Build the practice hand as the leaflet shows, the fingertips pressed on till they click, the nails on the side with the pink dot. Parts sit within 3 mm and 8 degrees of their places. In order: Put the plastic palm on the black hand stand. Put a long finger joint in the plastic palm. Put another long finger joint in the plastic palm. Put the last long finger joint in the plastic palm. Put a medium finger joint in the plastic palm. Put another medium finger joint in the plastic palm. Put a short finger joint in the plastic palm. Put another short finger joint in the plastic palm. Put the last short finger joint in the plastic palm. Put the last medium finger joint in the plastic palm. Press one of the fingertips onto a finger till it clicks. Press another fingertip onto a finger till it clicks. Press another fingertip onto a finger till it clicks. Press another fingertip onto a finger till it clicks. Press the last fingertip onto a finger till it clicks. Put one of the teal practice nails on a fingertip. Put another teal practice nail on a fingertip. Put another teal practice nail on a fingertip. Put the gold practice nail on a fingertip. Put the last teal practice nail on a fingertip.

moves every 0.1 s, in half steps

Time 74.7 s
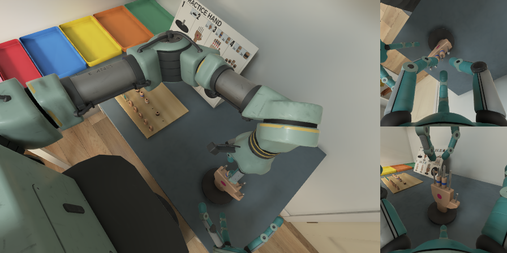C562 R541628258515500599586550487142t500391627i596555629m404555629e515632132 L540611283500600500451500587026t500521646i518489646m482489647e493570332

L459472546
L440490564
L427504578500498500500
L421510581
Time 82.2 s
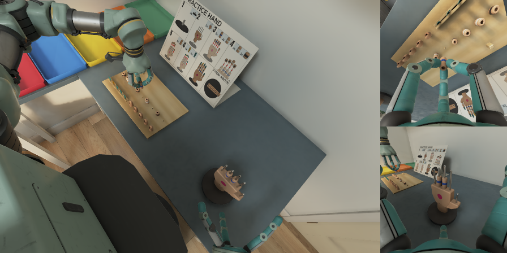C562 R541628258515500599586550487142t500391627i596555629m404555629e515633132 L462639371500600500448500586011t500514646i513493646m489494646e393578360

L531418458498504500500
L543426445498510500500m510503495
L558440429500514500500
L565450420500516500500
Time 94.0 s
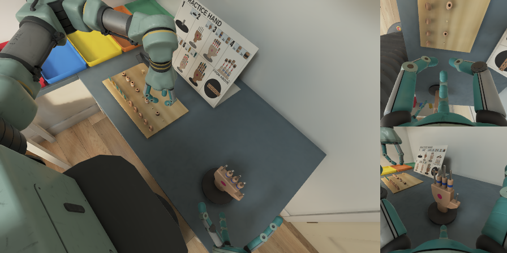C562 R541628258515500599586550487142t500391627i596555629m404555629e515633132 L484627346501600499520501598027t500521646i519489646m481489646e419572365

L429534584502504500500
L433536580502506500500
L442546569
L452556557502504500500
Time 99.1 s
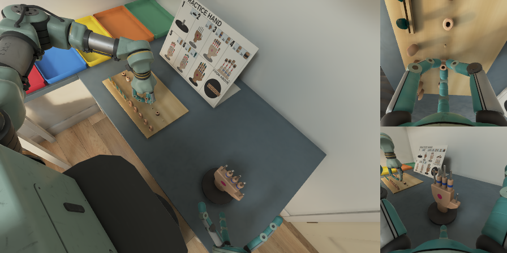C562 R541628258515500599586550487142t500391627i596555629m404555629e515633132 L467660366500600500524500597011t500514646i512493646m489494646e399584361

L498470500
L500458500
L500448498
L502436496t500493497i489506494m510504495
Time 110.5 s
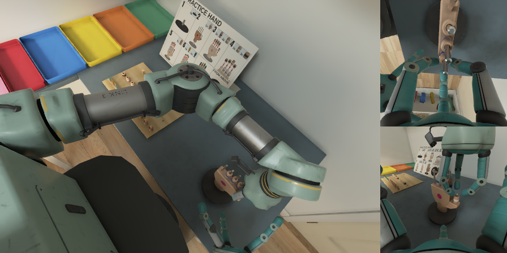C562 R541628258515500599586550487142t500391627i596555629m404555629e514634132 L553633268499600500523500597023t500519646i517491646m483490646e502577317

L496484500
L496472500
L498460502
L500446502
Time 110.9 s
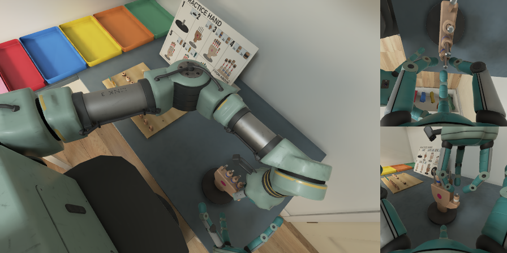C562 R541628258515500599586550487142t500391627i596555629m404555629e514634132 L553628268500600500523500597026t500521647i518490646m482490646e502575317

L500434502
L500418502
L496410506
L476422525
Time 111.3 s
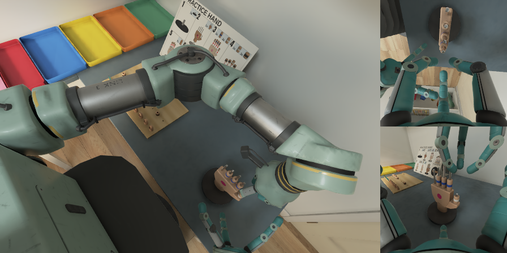C562 R541628258515500599586550487142t500391627i596555629m404555629e514634132 L553615269500600500523500597026t500521647i518490646m482489647e503564317

L451444547500498500500
L430472572500496500500
L419492583500494500500e439512588
L419504585500494500500
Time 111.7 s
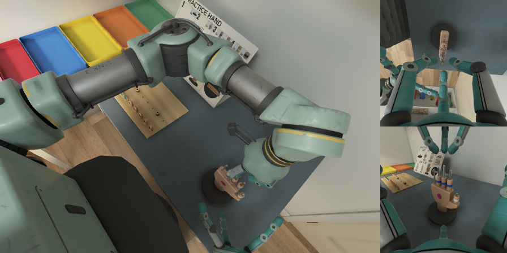C562 R541628258515500599586550487142t500391627i596555629m404555629e514634132 L542608280500600500521500598026t500521647i518490646m482489647e494561330

L421510581500494500500
L425510582500494502500
L427510582500494502500
L425512586500494502500
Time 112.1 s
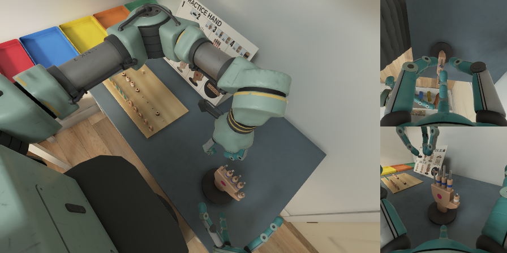C562 R541628258515500599586550487142t500391627i596555629m404555629e514634132 L528610296500600500517500599026t500521647i518490646m482489647e480564345

L425516588500494500500
L425518588500494500500
L427518586500494500500
L427518584500494502500
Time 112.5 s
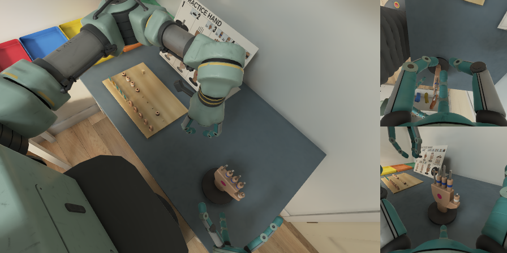C562 R541628258515500599586550487142t500391627i596555629m404555629e515633132 L515614312500600499513501599026t500521647i518490646m482489647e461566357

L425518584500492502500
L423520585
L421522587500494500500
L421524585502494500500
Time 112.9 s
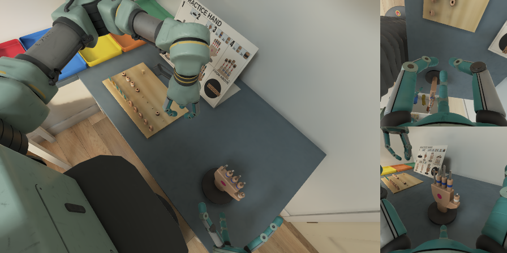C562 R541628258515500599586550487142t500391627i596555629m404555629e515633132 L501618329500600499509501600026t500521647i518490646m482489647e440569364

L423524581502494500500
L425522582500494500500
L427518584500494500500
L427518582500494500500
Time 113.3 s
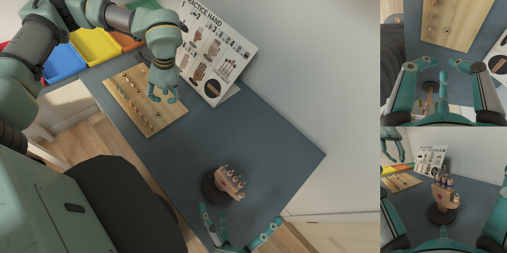C562 R541628258515500599586550487142t500391627i596555629m404555629e515633132 L486622345500600499505501600026t500521647i518490646m482489647e419570365

L427522580502494500500
L425524578502494500500
L425524580502492500500
L427522582500492500500
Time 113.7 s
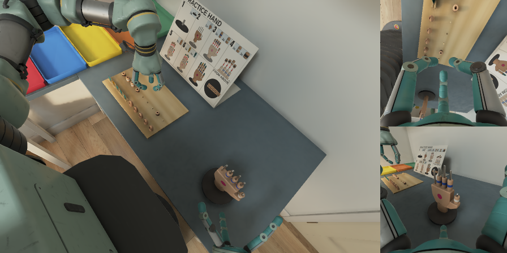C562 R541628258515500599586550487142t500391627i596555629m404555629e515634132 L472627360500600499501501600026t500521647i518490646m482489647e402571363

L429524582500494500500
L429526582500494500500
L429530580502494500500
L434540572502494500500
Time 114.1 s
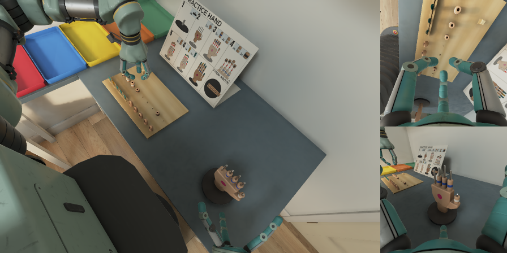C562 R541628258515500599586550487142t500391627i596555629m404555629e515634132 L459633376500600499496501600026t500521647i518490646m482489647e390572360

L442550563502496500500
L457558545
L472560532
L485558519
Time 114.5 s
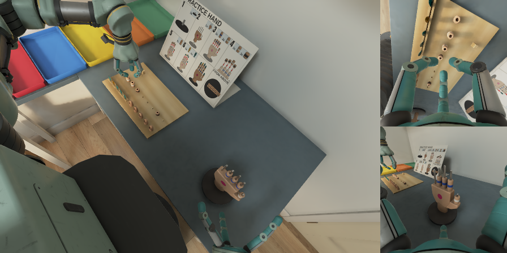C562 R541628258515500599586550487142t500391627i596555629m404555629e515634132 L450644386500600499495501600026t500521647i518490646m482489647e386575358

L493552512
L498542504
L500534500
L498524498
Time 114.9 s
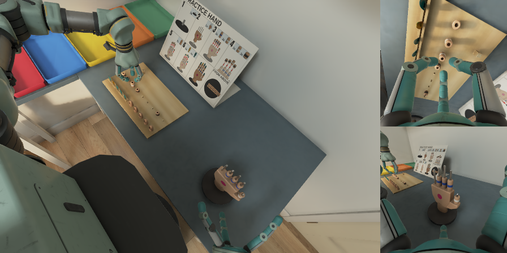C562 R541628258515500599586550487142t500391627i596555629m404555629e515634132 L449653388500600499495501600026t500521647i518490646m482489647e387578358

L498516496
hold
hold
hold
hold
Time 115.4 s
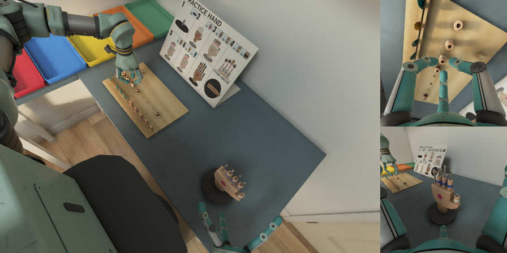C562 R541628258515500599586550487142t500391627i596555629m404555629e515634132 L449655387500600499495501600026t500521647i518490646m482489647e387578358

hold
hold
L502496496
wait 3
L498500498
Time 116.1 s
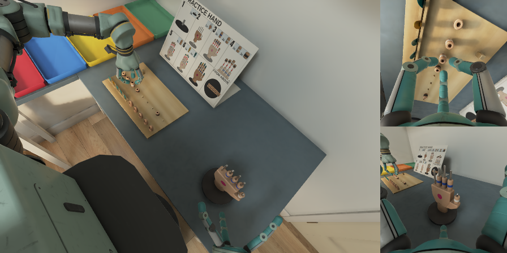C562 R541628258515500599586550487142t500391627i596555629m404555629e515634132 L449655387500600499495501600026t500521647i518490646m482489647e388578358

L496504498500498500500
L494512498
L494516498
L494518500
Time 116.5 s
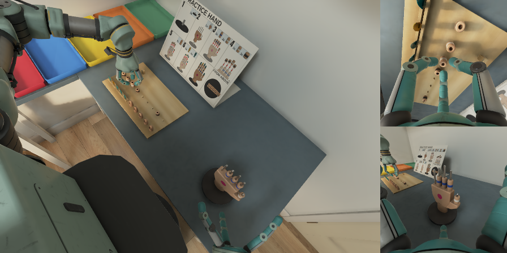C562 R541628258515500599586550487142t500391627i596555629m404555629e515634132 L448658387500600499494501600026t500521647i518490646m482489647e387579358

L494516500502500502500
L496512500
L498506498
L498502498
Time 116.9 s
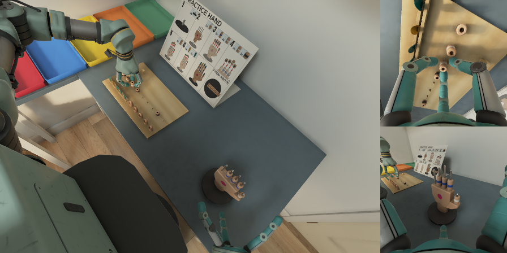C562 R541628258515500599586550487142t500391627i596555629m404555629e515634132 L448661388499600500494500600026t500521647i518490646m482489647e388580358

hold
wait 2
Lt500495500i496502500m504503500
hold
Lt500494500
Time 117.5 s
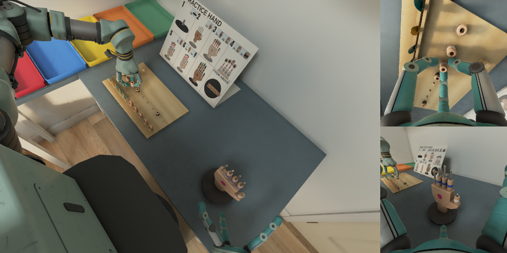C562 R541628258515500599586550487142t500391627i596555629m404555629e515634132 L448661388499600500494500600020t500518647i516491646m484491647e388580358

Lt500495500i496502500m505502500
Lt500495500i496502500m505502500
Lt500494500m501500500
Lt500500499i496502500
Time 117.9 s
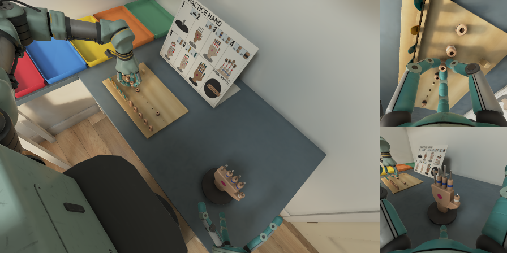C562 R541628258515500599586550487142t500391627i596555629m404555629e515634132 L448661388499600500494500600013t500513647i513492647m487492648e388580358

Lt500496497i496503497m507505496
Lt500493496i492505495m512508494
Lt500491496i491505494m513508493
Li492504496m512507494
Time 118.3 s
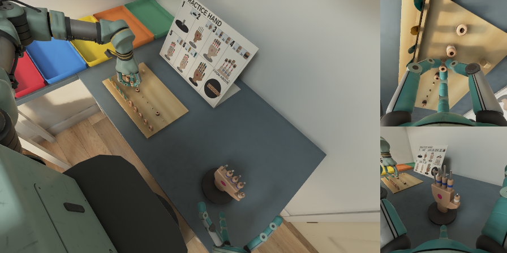C562 R541628258515500599586550487142t500391627i596555629m404555629e515634132 L448661388499600500494500600011t500512646i512494646m487492647e388580358

hold
L500494498
L500492498t500493497
L500484498
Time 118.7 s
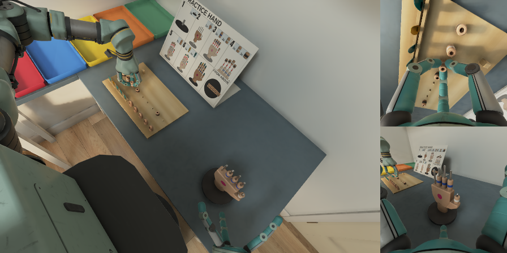C562 R541628258515500599586550487142t500391627i596555629m404555629e515634132 L448660388499600500494500600011t500512646i512494646m487492647e388580358

L500474498
L500462496
L500454496
L500442494i491503496
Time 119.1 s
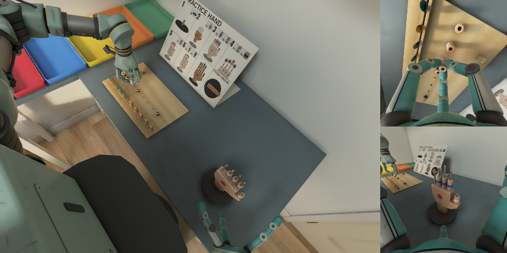C562 R541628258515500599586550487142t500391627i596555629m404555629e515634132 L448655387499600500494500600011t500512647i512494646m487492647e387578358

L500432492
L505422484
L513418479
L528418466500498500500
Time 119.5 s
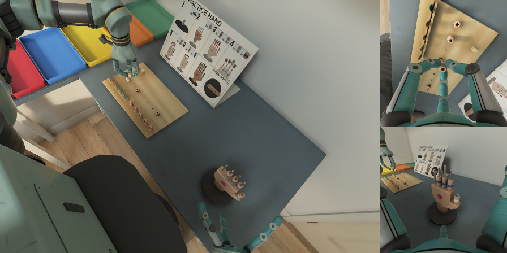C562 R541628258515500599586550487142t500391627i596555629m404555629e515634132 L449641385500600500494500600011t500512646i512493646m487492647e385574358

L545424449500494500500t500492496i490503495m512508493
L560436434500492500500
L573450422500490500500t500493497i491503496m511508494
L577462417498490500500e565492522
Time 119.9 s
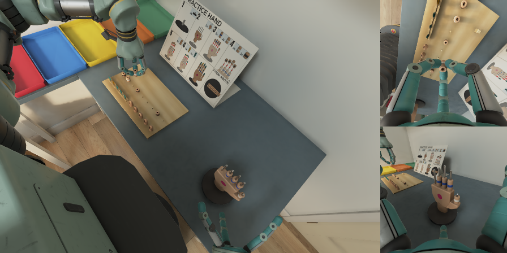C562 R541628258515500599586550487142t500391627i596555629m404555629e515634132 L459629374500600501489499599011t500512646i511493646m487492647e391572360

L577466413498490500500
L574468410498490500500
L572470410500490500500
L572470410500490500500
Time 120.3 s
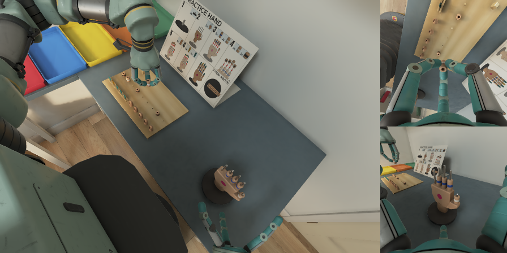C562 R541628258515500599586550487142t500391627i596555629m404555629e515633132 L474624358500600500482500598011t500512647i511493646m487492647e404571364

L574472410500490500500
L574474410500490500500
L576474410498490500500
L573472412498490500500
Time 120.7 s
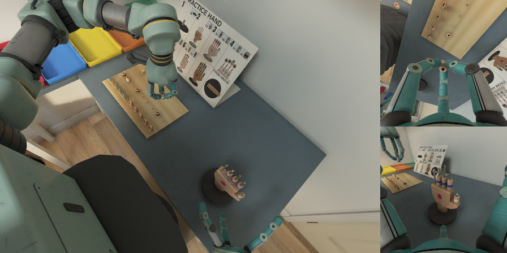C562 R541628258515500599586550487142t500391627i596555629m404555629e515633132 L488619342499600500476499597011t500512647i511493646m487492647e424571365

L569472412498490498500
L569472412500490498500
L569474412500490500500
L571474414500490500500
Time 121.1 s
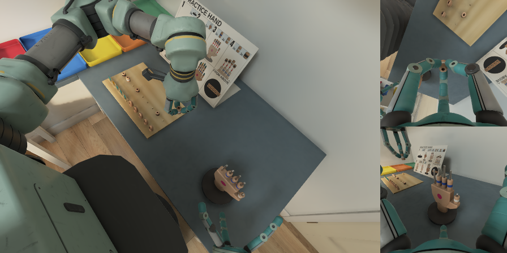C562 R541628258515500599586550487142t500391627i596555629m404555629e515633132 L502614325500600500469500595011t500512647i511493646m487492647e445570363

L575472414500490500500
L575474416500490498500
L573476418498492498500i492502496m512507493
L567482422498492498500
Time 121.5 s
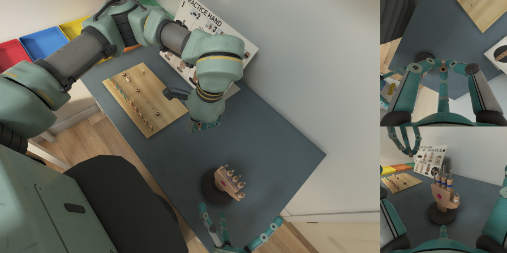C562 R541628258515500599586550487142t500391627i596555629m404555629e515633132 L516610310500600500463500593011t500512647i511493646m487492647e466568354

L564484428500492500500
L560488434500492500500
L556492437500492498500
L548496443500494498500
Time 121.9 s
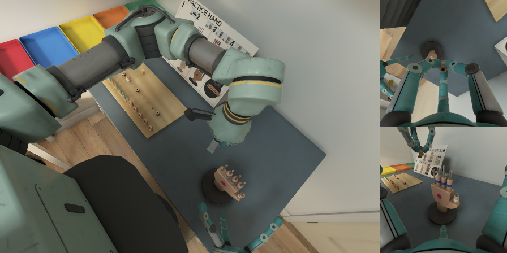C562 R541628258515500599585550487142t500391627i596555629m404555629e514633132 L529608296499600500459500591011t500512647i511493646m487492647e481566344

L541502448500494498500
L535508458
L526516468498496498500
L515522479
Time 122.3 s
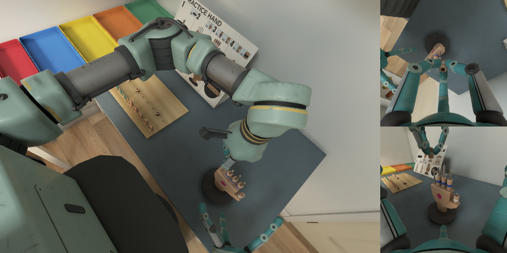C562 R541628258515500599586550487142t500391627i596555629m404555629e514633132 L536609288500600500456500590011t500512647i511493646m487492647e489567337

L505524488
L500522494t499493497i493503497m513508493
L498516498
L498508500
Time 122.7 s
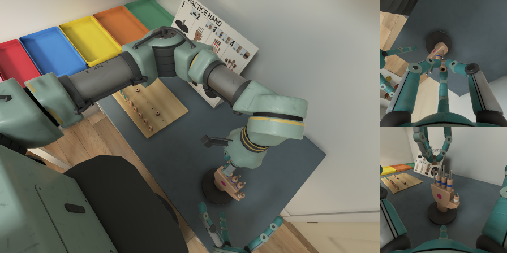C562 R541628258515500599586550487142t500391627i596555629m404555629e514633132 L537614286500600500455501589011t500512647i512493646m487492647e490570335

hold
hold
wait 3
L494498502
hold
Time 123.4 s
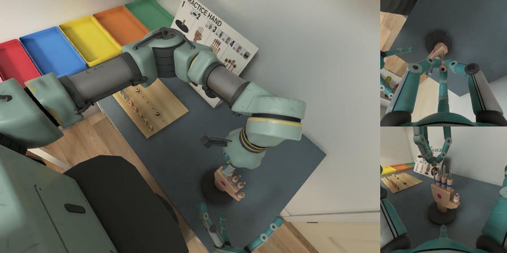C562 R541628258515500599586550487142t500391627i596555629m404555629e515633132 L537615286500600500455501589011t500512647i512493646m487492647e489571336

hold
L496498502
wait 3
L496500498
L496504498
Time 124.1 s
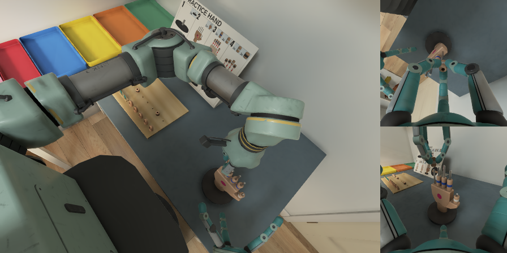C562 R541628258515500599586550487142t500391627i596555629m404555629e515633132 L537615286500600499455501589011t500512647i512493646m487492647e489571336

L496506498
L498504500
L496504500
L496504500
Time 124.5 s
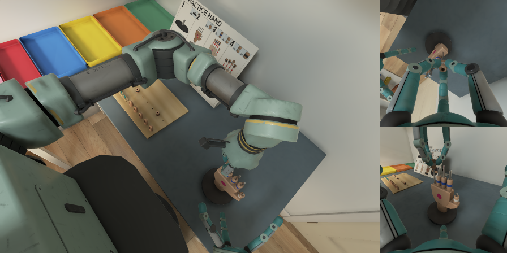C562 R541628258515500599586550487142t500391627i596555629m404555629e515633132 L537616286500600500455501589011t500512647i512493646m487492647e489572336

L494504500t499493496i493501497m513509492
L494504498
L496506498
L496508500
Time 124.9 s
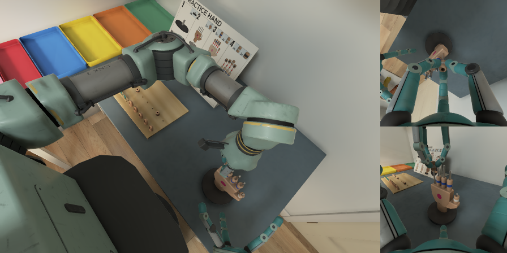C562 R541628258515500599586550487142t500391627i596555629m404555629e515633132 L536618286500600500455501589011t500512646i512493646m487492647e489573336

L498508500
L498508502
L498508500
L498510500
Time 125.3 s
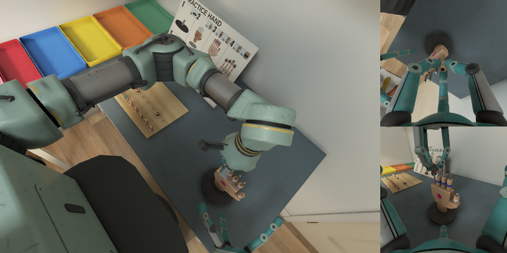C562 R541628258515500599586550487142t500391627i596555629m404555629e515633132 L537620286500600499455501589011t500512646i512493646m487492647e489575336

L498510500
L498510500
L498508500
L498506500
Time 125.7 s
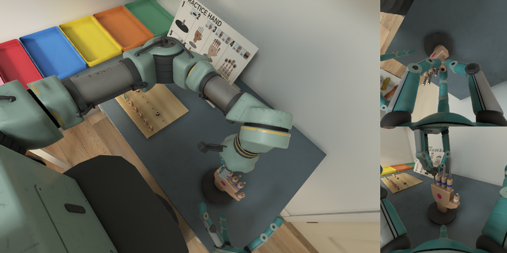C562 R541628258515500599586550487142t500391627i596555629m404555629e514633132 L537622286500600500455501589011t500512646i512493646m487492647e489576336

L498504500
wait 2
Lt499494497
hold
Lt499495498i494502498m510506495
Lt500498499i498501499m503502498
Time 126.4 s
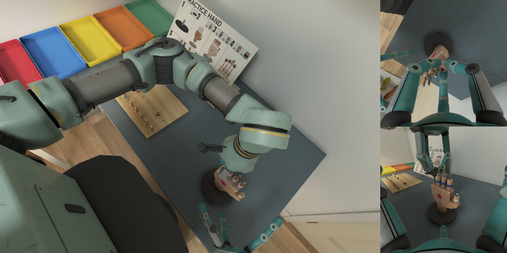C562 R541628258515500599586550487142t500391627i596555629m404555629e515633132 L537623286500600500455501589011t500512646i512493646m487492647e489577336

Lt500501500i501500500m499500500
Lt500502500i502499500m498499500
Lt500503500i503498500m498499500
Lt500504500i504497500m497498500
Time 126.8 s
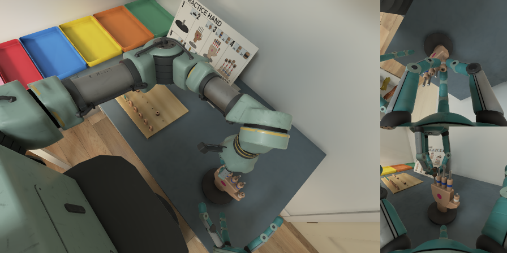C562 R541628258515500599586550487142t500391627i596555629m404555629e515633132 L537623286500600500455501589015t500514647i514492646m485491647e489577336

Lt500505500i503498500
hold
Lt500503500
Lm500500499
